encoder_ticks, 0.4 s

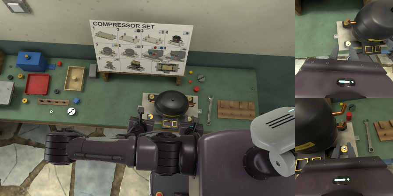R joints 29 -3 -126 72 79 -78 -129, 321 77 59, 74 -4 -67, -5 -100 0, 21. L joints 21 90 -98 127 24 -29 -113, 291 306 130, 56 -10 -82, -17 -98 1, 32. Torso joints 940. Base. Camera -15 275 1339, 32 2 -95, 5 -100 0
2382,2012,619,2866,2943,1163,577,21,2290,3067,933,3497,2325,1715,765,32,940,0,0,2048

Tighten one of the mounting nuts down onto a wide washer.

2415,2145,643,3015,2761,1317,591,21,2290,3067,934,3496,2325,1716,765,32,940,0,0,2048
